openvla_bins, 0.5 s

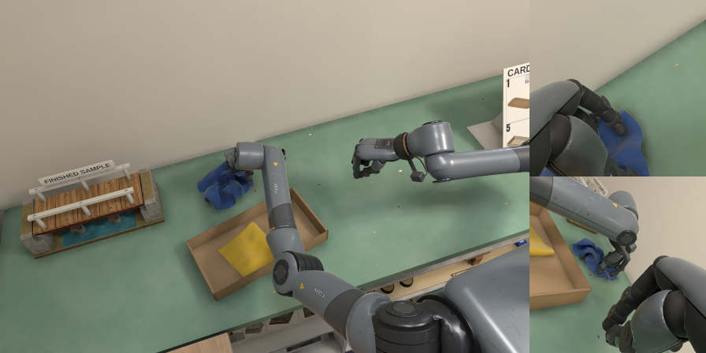R 246 -9 1104, -17 55 82, -91 -41 8, 0, tips 15 41 123, 24 49 124, 6 45 63, -14 43 56. L -64 -10 1317, 7 62 78, 46 67 -58, 22, tips 17 -20 124, 26 -73 125, 6 -44 75, -13 -40 66. Camera 1027, -7 -63 -77

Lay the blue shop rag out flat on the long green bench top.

128 128 128 128 128 128 0 128 128 128 128 128 128 128 128 128 128 128 128 128 131 133 128 128 128 59 128 128 128 128 128 128 128 128 128 128 128 128
